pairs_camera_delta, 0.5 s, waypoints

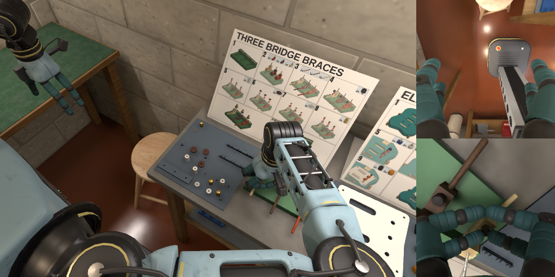R 154 124 735, -2 58 81, -98 13 -12, 0, tips 19 -7 109, 19 7 109, -19 10 110, -19 -10 110. L -404 -112 695, -2 59 81, 86 43 -29, 112, tips 19 66 131, 19 -66 131, -19 -66 131, -19 66 131. Base. Camera 1553, 2 -59 -81

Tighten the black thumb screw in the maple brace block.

R: position x=-14 y=-2 z=+2 rotation rx=-1.2 ry=+27.1 rz=+37.3 thumb thumb_x=+0 thumb_y=+2 thumb_z=-2 index index_x=+0 index_y=-3 index_z=-3 middle middle_x=+0 middle_y=-4 middle_z=-3 ring ring_x=+0 ring_y=+5 ring_z=-3 | L: position x=+0 y=+0 z=+0 | base forward=+0 left=+0 turn_left=+0.0
